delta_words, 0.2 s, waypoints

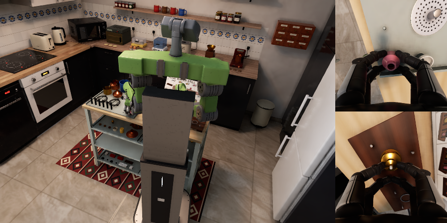R 152 1047 1452, 0 100 0, 66 0 75, 19, tips 18 -17 146, 18 18 146, -18 7 141, -18 -6 141. L -261 1080 1493, 0 100 0, 50 0 86, 16, tips 19 16 146, 18 -17 146, -18 -17 145, -18 17 145. Base. Camera 1109, 3 58 82, 100 -6 0

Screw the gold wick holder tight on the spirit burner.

R down 1 tipaway 0 close 19t500527485i500462478m500475485r500525485 L right 0 close 15t499492497i505513495m505512496r505486495 B500500500
